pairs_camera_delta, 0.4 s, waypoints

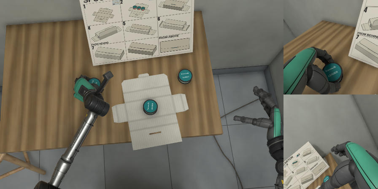R 335 31 1042, -76 -47 45, 60 -76 22, 96, tips 15 -12 123, 21 106 124, 4 106 125, -13 107 122, -28 104 102. L -187 -37 1269, 21 -6 98, 87 47 -16, 52, tips 15 -12 124, 24 -78 125, 6 -79 125, -10 -42 56, -22 -42 51. Base. Camera 1241, 0 -35 -94

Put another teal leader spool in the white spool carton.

R: position x=+0 y=+0 z=+0 | L: position x=+131 y=+64 z=-27 rotation rx=-0.3 ry=+10.0 rz=+25.8 grip=-15 thumb thumb_x=+1 thumb_y=-15 thumb_z=-1 index index_x=+0 index_y=+8 index_z=-1 middle middle_x=+0 middle_y=+8 middle_z=-1 ring ring_x=+0 ring_y=+0 ring_z=+0 little little_x=+0 little_y=+0 little_z=+0 | base forward=+0 left=+0 turn_left=+0.0
